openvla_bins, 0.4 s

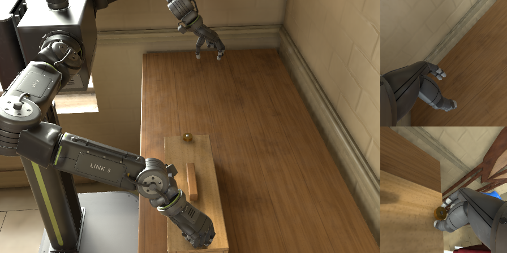R 16 259 931, 1 78 62, 92 23 -30, 20, tips 12 17 104, 14 62 105, 6 38 58, -8 35 52, -18 34 46. L 67 -251 1445, 1 79 62, -100 -2 4, 60, tips 12 -3 104, 20 -75 106, 6 -76 105, -8 -34 55, -18 -33 50. Base. Camera 893, 0 -78 -62

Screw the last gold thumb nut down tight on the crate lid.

128 128 128 128 128 128 11 123 137 127 133 119 127 128 128 128 128 128 128 128 128 128 128 128 128 128 128 128 190 128 128 128 128 128 128 128 128 128 128 128 128 128 128 128 128 128 128
